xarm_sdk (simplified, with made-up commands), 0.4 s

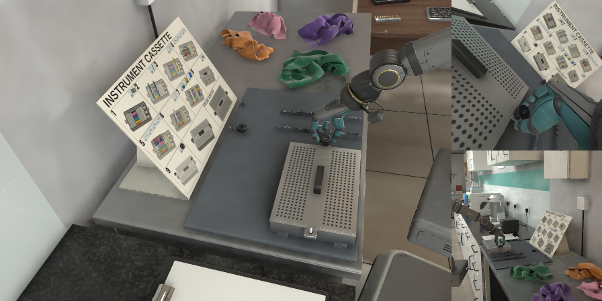R 412 135 62, 0 0 -100, 96 29 0, 14, tips 9 20 105, 15 54 105, 5 38 58. Base. Camera 189 779 642, 48 -57 -67, -82 -56 -11
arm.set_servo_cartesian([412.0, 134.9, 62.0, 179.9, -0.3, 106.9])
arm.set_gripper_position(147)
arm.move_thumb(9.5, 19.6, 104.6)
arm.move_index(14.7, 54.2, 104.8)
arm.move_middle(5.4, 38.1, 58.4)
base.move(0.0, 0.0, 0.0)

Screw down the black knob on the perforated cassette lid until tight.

arm.set_servo_cartesian([411.9, 135.0, 62.5, 179.9, -0.3, 106.9])
arm.set_gripper_position(206)
arm.move_thumb(12.4, 16.1, 104.6)
arm.move_index(12.9, 58.4, 104.8)
arm.move_middle(5.4, 38.1, 57.6)
base.move(0.1, 0.0, 0.0)
